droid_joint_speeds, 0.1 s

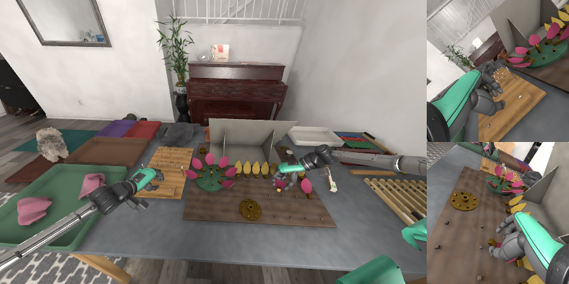R joints 88 80 -121 76 149 -52 -81, 397 -443 54, -15 17 -97, 68 73 3, 22, tips 15 22 124, 15 73 125, 7 44 74, -10 40 66, -21 39 59. L joints 44 47 -67 98 30 -21 29, 545 75 80, 34 -25 -91, -72 55 -42, 15, tips 15 -31 125, 21 -62 126, 4 -62 126, -12 -62 122, -28 -65 109. Torso joints 320. Base. Camera 109 -27 591, 76 -25 -60, -30 -95 2

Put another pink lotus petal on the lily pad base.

[-0.12, -0.04, 0.00, -0.06, 0.13, 0.12, -0.06, 0.78, 0.000, 0.000, 0.000, 0.000, 0.000, 0.000, 0.000, 0.000, 0.000, 0.000, 0.000, 0.000, 0.000, 0.000, 0.000, 0.00, 0.00, 0.00, 0.00, 0.00, 0.00, 0.00, 0.84, 0.000, 0.000, 0.000, 0.000, 0.000, 0.000, 0.000, 0.000, 0.000, 0.000, 0.000, 0.000, 0.000, 0.000, 0.000, 0.000, 0.000, 0.000, 0.00]
